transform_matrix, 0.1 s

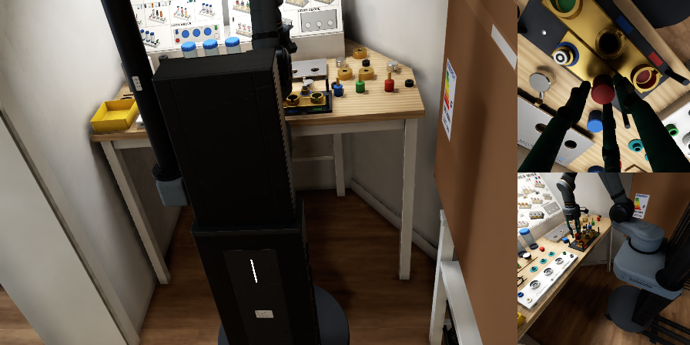R 512 -38 878, 0 0 -100, -100 9 0, 43. Base. Camera -930 -234 1632, 78 18 -60, 11 -98 -15
matrix: -0.090 -0.996 0.004 0.512 -0.996 0.090 -0.003 -0.038 0.002 -0.004 -1.000 0.878; gripper: 0.043
base: 0.000 0.000 0.000

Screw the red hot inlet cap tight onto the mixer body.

matrix: 0.259 -0.966 0.000 0.512 -0.966 -0.259 -0.001 -0.039 0.000 0.001 -1.000 0.878
